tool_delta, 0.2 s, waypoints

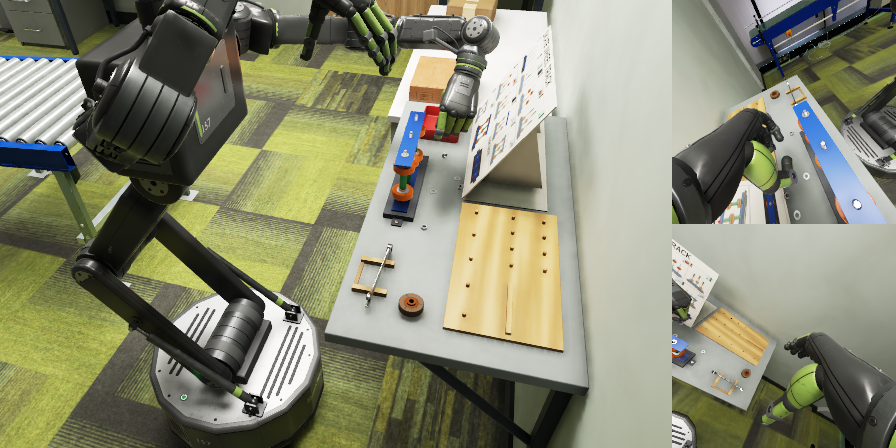R 4 318 708, 0 100 0, 96 0 -27, 96, tips 15 -12 123, 21 106 124, 4 106 125, -13 107 122, -28 104 102. L 202 635 997, -25 97 2, 23 4 97, 14, tips 18 -27 106, 17 -68 108, 7 -43 74, -9 -40 66, -22 -39 59. Base. Camera 1599, -2 67 75, 100 3 0

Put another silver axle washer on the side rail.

R499500500 L489506521496504518499t500499501m500500500r500501500l500500500 B500500500
